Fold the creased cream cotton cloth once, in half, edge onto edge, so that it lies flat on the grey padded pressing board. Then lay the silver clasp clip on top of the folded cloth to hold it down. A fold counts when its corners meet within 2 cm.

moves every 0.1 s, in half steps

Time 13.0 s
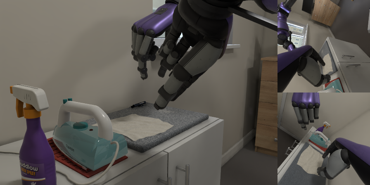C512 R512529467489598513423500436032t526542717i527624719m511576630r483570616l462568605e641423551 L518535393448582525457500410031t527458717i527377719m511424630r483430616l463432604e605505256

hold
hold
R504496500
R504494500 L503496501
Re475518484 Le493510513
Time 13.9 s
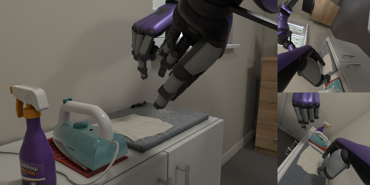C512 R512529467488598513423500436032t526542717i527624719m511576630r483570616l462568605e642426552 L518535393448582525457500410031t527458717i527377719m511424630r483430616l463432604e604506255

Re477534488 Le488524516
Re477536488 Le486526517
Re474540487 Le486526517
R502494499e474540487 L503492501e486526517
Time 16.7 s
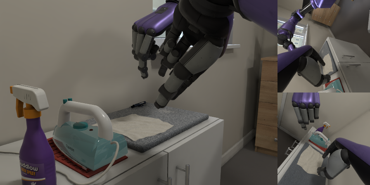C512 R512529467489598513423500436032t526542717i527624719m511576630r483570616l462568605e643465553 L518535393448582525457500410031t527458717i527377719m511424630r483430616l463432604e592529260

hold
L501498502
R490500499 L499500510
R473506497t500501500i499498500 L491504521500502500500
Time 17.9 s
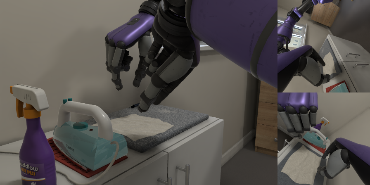C512 R488539463491599514423502436026t526545717i527619719m511576629r482570615l463568604e624468540 L508543412451583527453500412028t526456718i527379720m511424629r483430616l463432604e588530280

R445532492t500503500i500498500m500500499r500500499l500500499 L481526545500502504500t500497499i500504499m500500499r500500499l501500499
R448536492t500500501i499499501m499500501r500500501l500500501e436548472 L482530542500502504500t500499500i500501500m500500501r499500500l501500500
R453538494t500503500i500497500m499500500r500500499l501500500 L485532538502502503500t500497500i500503500m500499500r500500499l500500499
R462538494t501511498i501489498m500500495r500501496l501501496e448544476 L489532534502502503500t500493499i500507499m500500496r500499496l500499496
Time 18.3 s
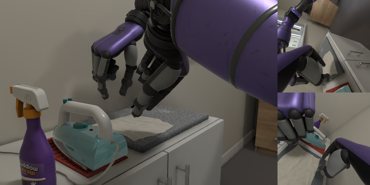C512 R476547462491599514423502436025t527547718i527619720m511576629r483570615l463568604e614475536 L503550421451582528451500413024t527453717i527382719m511424629r483430615l463432604e587531289

R468538492t500499500i500499500m500500501r500500501l501500500e451550482 L491534528502502503500t500501500i499500500m499500501r500500501l500500501
R472540495r500500502l500500502e452556488 L490536524501502502500
R476542498 L492536518501504502500e499514523
R480538497i499501500 L494530515e501504513
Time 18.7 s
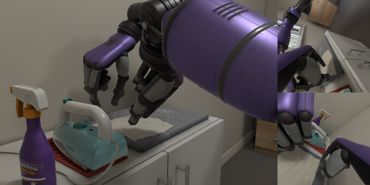C512 R469556461490599514423501436024t526547717i527618720m511576630r483570616l463569604e608482534 L501558427451582529449500414024t526453717i527383719m511424630r483430616l462432605e586534294

R487534498 L498528508
R490530499 L498526505
R493532499 L500530504
R497532499 L500526504
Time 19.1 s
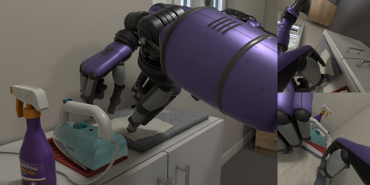C512 R466563460490599514423501436025t526546718i527619720m511576630r483570616l463569604e605485533 L500564428450582529449500414024t526454717i527383719m511424630r483430616l462432605e586536294

R500522500 L501520502e498518513
R503512501 L503512501
R504506503 L502506499
hold
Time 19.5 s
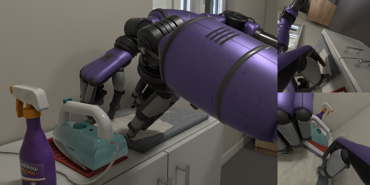C512 R466567460489598513423500436025t526546718i527619720m511576630r483570616l463569604e605487534 L499568429450582529449500414024t526454717i527383719m511424630r483430616l462432605e586538293

hold
hold
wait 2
R502500499 L503500501
R503502498 L503500501
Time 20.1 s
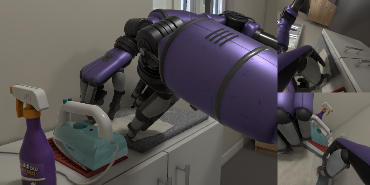C512 R466567460489598513423500436025t526546718i527619720m511576630r483570616l463569604e605487534 L499568429450582529449500414024t526454717i527383719m511424630r483430616l462432605e586538293

R503504498 L502502499
R503506498 L502504499
R503506496 L502506499
R504506495 L503506498
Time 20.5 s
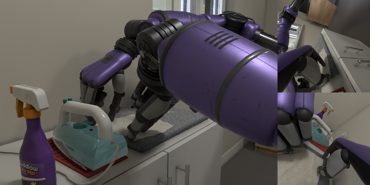C512 R466569460489598513423500436025t526546718i527618719m511576630r483570616l463569604e605487534 L499570429450582529449500414024t526454717i527383719m511424630r483430616l462432605e586539293

R505506497 L503504498
R505510497 L502508499
R503498501 L502498499
Lt501501501
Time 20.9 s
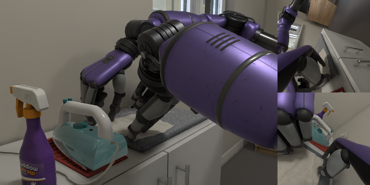C512 R466569459488598513423499436025t525546717i526618719m511576630r483570616l463569604e605487534 L500570429450581530449500414025t526454717i526382719m511424630r483430616l462432605e586539293

Ri500499500
Ri499499500
L503500501
hold
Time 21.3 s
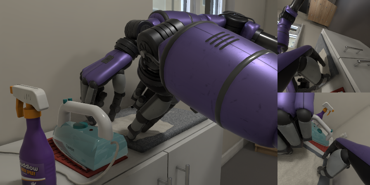C512 R466569460489598513423500436025t526546718i526618720m511576630r483570616l463569604e605487534 L499569428450582529449500414025t526454718i527382719m511424630r483430616l462432605e586539293

R503500501 L501500502
R503502501
R503504501 L500502500
L500504500
R501506502
Ri500498499
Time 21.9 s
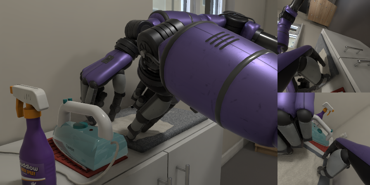C512 R466569460489598513423500436025t526546718i526618720m511576630r483570616l463569604e605487534 L499569429450582529449500414025t526454718i527382719m511424630r483430616l462432605e586539293

hold
Rt500501500
Ri500500501 L498504501
Rt500502500i500499500m500500499l500500499 Lt502500500
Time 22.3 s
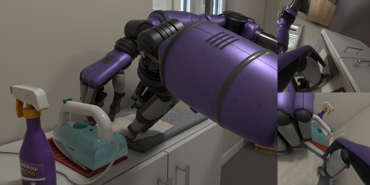C512 R466569460489598514423500436024t526546717i527617719m511576630r483570616l463569604e604487534 L499570429450582529449500414025t526454718i527382719m511424630r483430616l462432605e586539293

Rt501509499i501493499m500500496r500500496l501500497 Lt501496499i500502499m500500499r500500499l501500499
Rt501516497i501486497m500499494r500500495l501501495 Lt501491498i501507498m500500496r500499496l501499496
Rt502518496i502485496m500500494r500500495 Lt501486497i501512497m500501494r500500495l501499495
Rt501510498i501492498m500500494r500500495l501501496 Lt502484497i502515497m500501494r500500495l501499496
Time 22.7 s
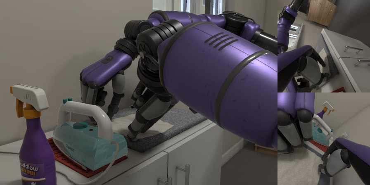C512 R466569460489598514423500436003t527560715i528604716m511575623r483570611l463569600e605487534 L499570429450582530449500414013t526446716i527389717m511424626r483429612l463431601e586539294

Rt500500501i499501501m500500494r500501495l501501496 L502504499m500500494r500500495l501499496
Rt499492502i498508503m500500495r500501495l501501496 Lt501496499i500504499m500500494r500499495l501499496
R503502501t499490503i498510503m500501495r499501495l500501496 L500504500t500502501i499499501m500500495r500499495l501499496
R503506501t500493502i499507502m500501501r499501500l500499500 Lt500505502i499496502m500500495r500499495l500499496
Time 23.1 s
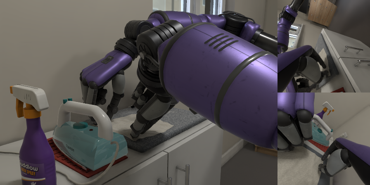C512 R466569460489598513423500436008t526557716i528606718m511576616r483571604l463571594e605487534 L499570429450582530449500414000t527436714i528398716m511425618r483429606l463429596e586539294

Rm500500507r499500505l500498504 Lt500510502i499492502m500500495r499499495l500499496
Ri499502501m499500509r500500507l501498506 L499506498t500510502i499491502m500499496l500499497
Lt500503501i499496502m500498500r499498499l501500500
R503506501m500501504r500500504l501500503 L500506500i499497502m500499504r500499503l501501503
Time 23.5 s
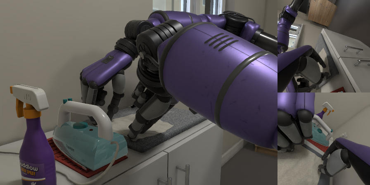C512 R466569460488598513423500436011t526555717i527608719m511576624r483571611l463569600e605487534 L499570429450581530449500414011t526445716i528393717m511423613r482428601l462428592e586539293

Rm500500503 Lt501499501m500500504r500500503
Rt500497501i499504501m500500503r500500503l500500502 Lt501502501i499495501m500500504r500500505l501502506
Rt500495501i499505501m500500503r500500503l500499503 Lt501505501i499493501m500500504r500500507l501502507
Rm500501503 Lm499500512r500500507l500502507
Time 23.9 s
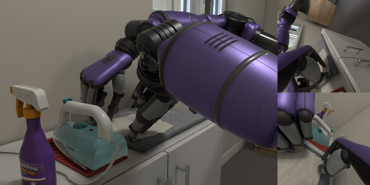C512 R466569460488598513423499436012t526555717i527610719m511576628r483571614l462568603e605487535 L499570429450581530449500414012t526445717i527391718m512424619r483428608l463431599e586539293

Rt501495501i499505501 Lt501506500i499495501m499500511
Rt501495500i499505500 L500506500t501505500i499495501r500500503l500500503
Rt501495500i499505500 Lt501505501r500501503
Rt501495501 Lt501503501i499495502
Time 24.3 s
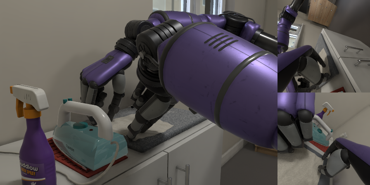C512 R466569460489598513423500436017t526551717i527612719m511577630r483571615l462568604e605487534 L499570429450581530449500414018t525450717i527388719m511424629r483428614l463432604e586539293

Rt501501500i500500501 Lt501498500i500500501r500501501
Rt501509499i501492499m500499496r500500496l501501497 Lt502489498i501509498m500500496r500500497l500500497
Rt502517496i502484496m500499494r500500495l501501495 Lt502481496i502516496m500501494r500500495l501499495
Rt502517496i503483495m500499494r500500495l502501495 Lt502487497i502513496m500501494r500500495
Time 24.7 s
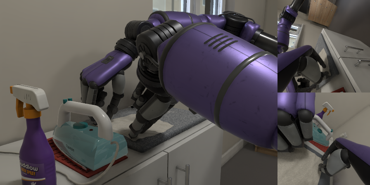C512 R466569460488598513423499436000t527563715i528601716m512576625r483571611l463569600e605487535 L499570429450581530449500414000t527437715i528397717m511425624r483429611l463431600e586540294

Rm500500494r500500495l501501496 Lt501491498i501510497m500500494r500500495l501499496
Rt500501500i500500501m500500494r500501495l501501496 Lt500497500i500504500m500500494r500499495l501499496
R502502499t499494503i498506503m500500495r500501495l501501496 Lt501500501i500500501m500500495r500499495l501499496
R501504502t499492503i498507503m500500495r499501495l500501496 L500506500t500504501i499497501m500500495r500499495l500499496
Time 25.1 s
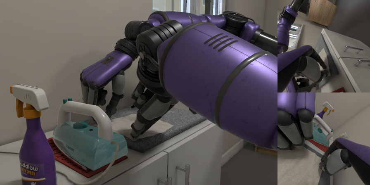C512 R466569460489598513423500436000t527566715i529598716m512576618r483571605l463570595e605487535 L499570429450581530449500414000t527433715i529402716m511424617r483428605l464429595e586539294

Rt499489504i498511504m500500495r499501495l500501496 Lt499514503i497485504m499500510r500501510l500502509
R503500501t500492503i499508503m499501501r499501500l500500501 L503500501500500500500t499516503i497482504
Rt500495502i499506502m499500506r500500506l501499505 Lt500514503i497482504
Ri499502501m499500509r500500508l501498507 Lt500503501i498490502m500499504
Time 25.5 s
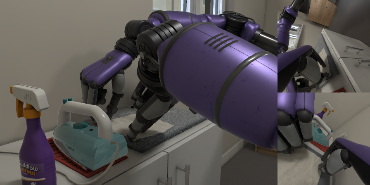C512 R466569460489598513423500436005t526559717i528604719m511576618r483571605l462571595e605487534 L499570429450581530449500414017t526449718i526388720m511424628r483429615l463432604e586540294

Rm500500508r500499507l501498506
Lt501498500i499497501
Rt501501500m500500503r500500503l501500502 Lt501496500i500501500
Rt501500500m500500502 L500504500t501492499i501509498l500500499
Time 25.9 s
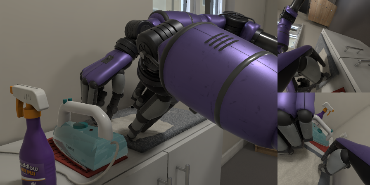C512 R466569460489598513423500436004t526559718i527604719m511576627r483571613l463569602e605487534 L499569429450581530449500414017t525447718i526384721m511424629r483429615l463432605e586540293

R501506502m500500502r500500502l500500502 Lt502483496i503520495m500500496r500500496l500500496
R501508502t500498500i499503500m500500503r500500502l500500502 L500506500t503476493i505528492m500501494r500500495l501500495
Rr500500502 L500506500t502480493i503521493m500500494r500500495l501499496
Rt500498500l501500501 L498506501t501491497i501509497m500500494r500500495l501499496
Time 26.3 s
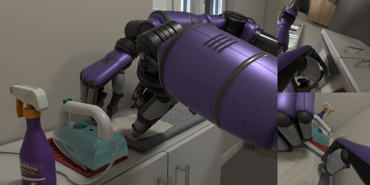C512 R466569460489598513423500436005t526559717i527604719m511576630r483571615l463569604e605487534 L499570430450581530449500414000t527428713i529407715m511424623r483429610l464431599e586540294

Ri499503501 Lt500497499i500503499m500500494r500499495l501499496
Rt500497501i499504501 Lt500499500i500501500m500500495r500499495l500499496
R503508501 L497506499t500502501i500498501m500500495r499499495l500499496
R501510502i499505501 Lt500504502i499495502m500500495r499499495l500499496
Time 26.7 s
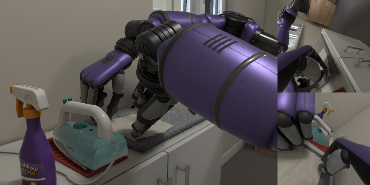C512 R466569459489598513423500436006t526559717i527605719m511576630r483571615l463569604e605487534 L499570429450581530449500414000t527430714i529406715m511424616r483429603l463429593e586540294

R501510502 L498508501t500507502i499493503m500500495r499499495l500499496
Rt500496501 Lt499507502i498492503m500498497r500498497l500499498
Ri499504501 Lt500507502i499491503m500499500r500498500l500499501
Rt501496501 Lt500505502i498491503m500500504r500499503l501501503
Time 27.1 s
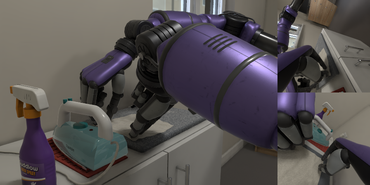C512 R466569459489598513423500436006t526558717i527606719m511576630r483571615l463569604e605487534 L499570429450581530449500414000t526437716i529404716m512423613r483427601l462428592e586540294

R503508501t501497501 Lt500504501r500501503
Rt501501500i500499500 Lt501503501m499500504r500501503l501501503
Rt501506499i501495499m500500496r500500496l500500497 Lt501503501i499493502m499500504r499499506l501502506
R501510502t501509498i501492498m500499494r500500495l501500495 Lm500504508r500500507l500501506
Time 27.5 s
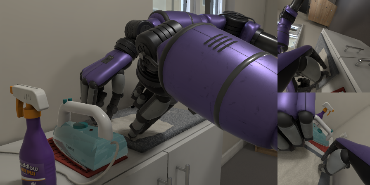C512 R466569459489598513423500436003t526561717i528603719m511576627r483571613l463569602e605487534 L499570429450581530449500414001t525439717i528401717m511424619r482427607l463431598e586540294

Rm500499494r500500495l501501495 Lt501501501m500501512r500503509l500502508
R501508502t501507498i500495499m500500494r500500495l501501496 L500510500m500500505r500500504l500500503
Rm500500494r500501495l501501496 Li499493502m499498505r500501504l500501503
Rt502507498i501496498m500500495r499501495l501501496 Lt501498499i499496501
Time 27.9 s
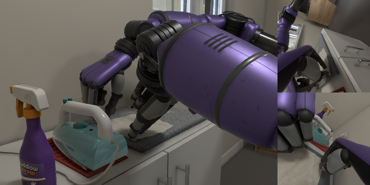C512 R466569459489598513423500436000t527569715i529596717m512576620r483571606l463570596e604487534 L499570429450581530449500414000t525439718i528400718m511425629r483429615l462432603e586540294

Rt500502500i500499500m500500495r499501495l500501496 L501508502t501494498i500501500m500499499r500500498l501500498
R504506503t500499501i500501501m500500495r499501495l500501496 Lt502490497i501505499m500501494r500500495l501499495
R503508501t500499501m500500495r500501495l500501496 Lt502490497i501507498m500501494r500500495l502499495
Rt500499501m500501495r500502496l500501497 L499510498t501493498m500500494r500500495l501499496
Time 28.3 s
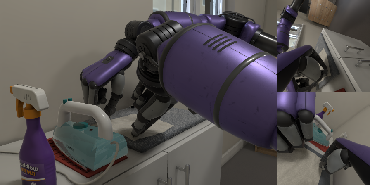C512 R466569460488598513423499436000t527570715i529594717m512577613r483572600l462572591e605487534 L499570430450581530449501414000t527429714i529404717m511425624r483429610l464431599e586540294

Rt500498501i499504501m500501497r500502498 Lt500497500i500503499m500500494r500499495l501499496
Rt500497501m499501500r499501501l500500501 Lm500500495r500499495l500499496
Rt499493502i498508502m499500511r500498511l501498506 Lt500496499i501505499m500500495r500499495l500499496
Rt500496502i499506502m499499518r500497516l502496514 Lt500496499m500500495r499499495l500499496
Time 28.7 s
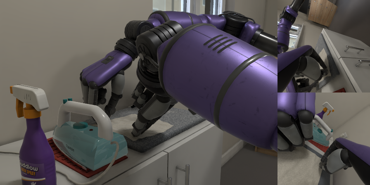C512 R466569459488598513423500436000t526569716i529597717m511577619r483571607l462570595e605487534 L499570430450581531449501414000t527427715i529404717m511424617r483429603l463429593e586540294

Rt500499501i499502501m500499511r500499509l501498509 L496510497t500496499m500500495r499499495l500499496
Rt501504499i501497499m500500498r500501498l501501500 L496512497t500497500m500499495r499498496l500499497
Rt501505499i501496499r500500495l501501496 Lt499509503i499492503m499500516r500501515l501503513
Rt501506499i501495499m500500494r500501495l501501496 L498510497t499507502i499494502r500502516
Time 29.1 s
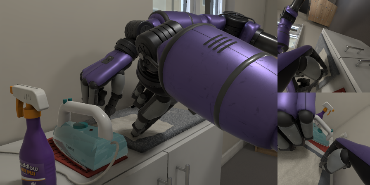C512 R466569460489598513423500436000t526570716i529594717m511577622r483571609l463570598e605487534 L499570430450581531449501414000t527431717i529404718m511425623r483430609l463431599e586540294

R501510502t501506498i500496499m500500495r500501495l501501496 Lt500502501i500498501m500500510r500501509l501501508
Rt501506498m500500495r500501495l501501496 L498512501t500494498i500503499m500500495r500499495l500499496
Rt501503499i500499500m500500495r500501495l500501496 Lt501493498m500501494r500500495l501499496
R501508502t501505498i500497499m500500495r499501495l500501496 L497510499t501491497i501506498m500500494r500499495l501499496
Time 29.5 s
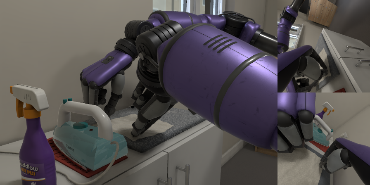C512 R466569459489598513423500436000t526571716i529593717m511577615r483572602l463571592e605487534 L499570430450581531449501414000t527428716i529405717m511424623r483429609l463431599e586540294

Rt501507498i500496499m500501495r499501496l500501497 L498510497t501491498i501507498m500500494r500499495l501499496
Rm500501496r499502497l500501497 Lt501491497i501508497m500500495r500499495l500499496
R502500499t501506499m500501497l500501498 L502500499500500500500i501509497m500500495r500499495l500499496
Rr500503498l500501499 Lm500500495r500499495l500499496
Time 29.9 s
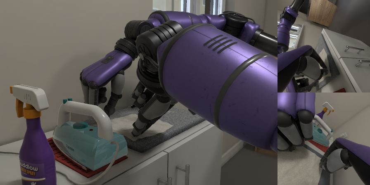C512 R466569459489598513423500436000t526571716i529593717m511579610r482574599l462573589e605487534 L499570430450581531448501414000t527427715i529406717m511423617r483428603l463429593e586540294

Rt501507498 Lm500500495r500499495l500499496
R503502501i501495499 Lm500499495r499498497l500499497
Lm500499496r499498498l500498498
Rt502511497i502491497m500500501r499500500l501499501 Lt501490497i501509497m500498497r499497498l500499499
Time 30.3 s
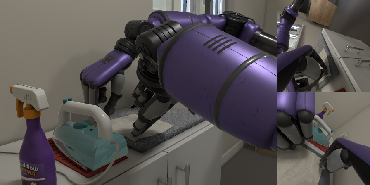C512 R466569459489598513423500436000t526571716i529593718m511579610r483575598l461573589e605487534 L499570430450581531448501414000t527427715i529406717m511422611r482426599l462427589e586540294

Rt503521493i503482493r499499501 Lt499502502i499497502m500502519r500503517l501504515
Rt503524491i503479491
Rm500500499r500501499 Lt500500502i500499502
Li500502501
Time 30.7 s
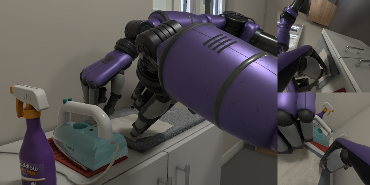C512 R466569459489598513423500436000t526573716i529593718m512579610r482575599l462573590e605487534 L499569430450581531448501414000t526429718i529405719m511424630r483430616l463431604e586540294

Rl500501499 Lt500498500i500503501
Lt501494498i501504499m500500499r500500499
Lt502483495i503514495m500500495r500499496l501500496
R503500501l501500500 Lt502474491i504523491m500501494r500500495
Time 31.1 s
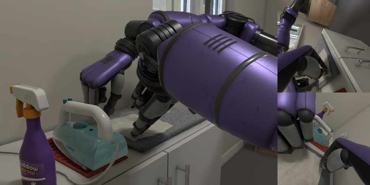C512 R466569459489598513423500436000t526573716i529593718m512579610r482575598l461574589e605487534 L499569430450581531448501414000t526427718i529407720m511424627r483429613l463431602e586540294

R504498503 L503500501t503471489i505528489m500501494r500500495l501499496e500500516
R504494503 L503496501m500500494r500500495l501499496
R505488504 L504492503t503476490i504524490m500500494r500499495l501499496e501486513
R504486503 L504490503t502477491i502523490m500500495r500499495l500499496
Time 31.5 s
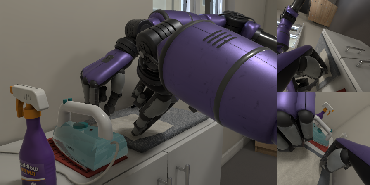C512 R466568460489598513423500436000t526573716i529593718m512579610r482575598l461574589e605487535 L499569430450581530449501414000t527427718i531408720m511425619r483429607l463430597e586537294

R505484502 L504484503t502474490i502525489m500500495r500499495l500499496
R504500500t500500502i499502502m499497520r500495518l502495516 L504500500500500500500t502472489i503527488m500499495r500499495l500499496
R502506499 Li505527489m500499496r500499495l500499496
Ri500499501 Li505527489m500498496r499498496l500499497
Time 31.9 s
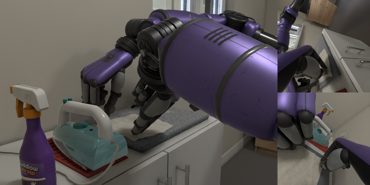C512 R466568460489598513423500436000t526572718i528595720m511576629r482570615l463568604e605487535 L499569430450581530449501414000t527427717i531407720m511424613r483428600l462428591e586536293

Rt501505499i501496499m500501503r500500502l501500502 Lm500498497l500499498
Rt502516495i502485495m500500496r500501496l501501496 Lm500498498r499498498l500499498
Rt503526490i504476490m500499494r500500495 Lm500499499r500497498l500499499
R503500501t504529489i505473489m500499494r500500495l501501496 L502500499
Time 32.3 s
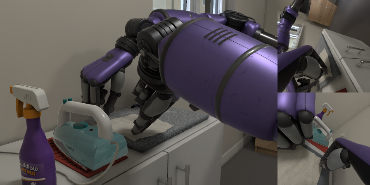C512 R466568460489598513423500436000t526574718i529593719m511575625r483571611l463569601e605486535 L499568430450581530449501414000t526426717i529407719m511421610r483425598l461427589e586536293

R503496501i505473489m500500494r500501495l501501496 L502496499
R503490501t504527489m501500494r500501495l501501496 L502490499
R504484500m501500495r500501495l500501496 L504486500r499500500
R504488500m500500495r500501495l500501496 L503488501
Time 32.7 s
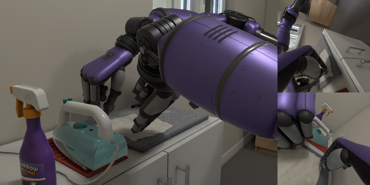C512 R466566460489598513423500436000t526574717i529593719m512575618r483571606l463571596e606486535 L499567430450581531449501414000t526426717i529407719m511421610r482424598l461427589e586536294

R503490501m500500495r500501495l500501496 L502488499
R503488501m500501495r500501495l500501496 L502488499
R502486499m500501496r499501496l500501496 L503488501
R503490498m500502497r499502497l500501497 L503490501
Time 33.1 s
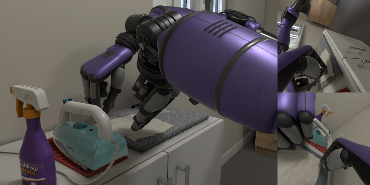C512 R466564460489598513423500436000t526574717i529593719m511577612r483573599l462573590e606485534 L499565430450581531449501414000t526426717i529407719m511421610r482425598l461427589e586535294

R503496501m500502498r499502498
Rr499503499
Rm500501499
hold
hold
